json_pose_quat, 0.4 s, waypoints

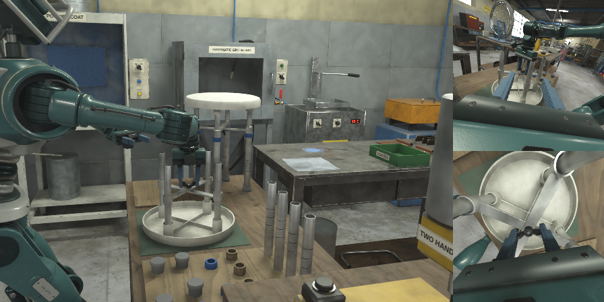R 505 -139 152, 0 0 -100, 89 -46 0, 45. L 458 143 250, 12 -99 0, -99 -12 0, 56. Base. Camera -176 -1268 607, 58 78 -25, 81 -59 2
{"right": {"position": [0.505, -0.139, 0.152], "rotation": [0.002, 0.856, 0.517, -0.001], "gripper": 0.045}, "left": {"position": [0.458, 0.143, 0.250], "rotation": [0.468, 0.528, -0.470, 0.530], "gripper": 0.056}, "base": [0.000, 0.000, 0.000]}

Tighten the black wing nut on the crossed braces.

{"right": {"rotation": [0.001, 0.990, 0.142, -0.002], "gripper": 0.035}}
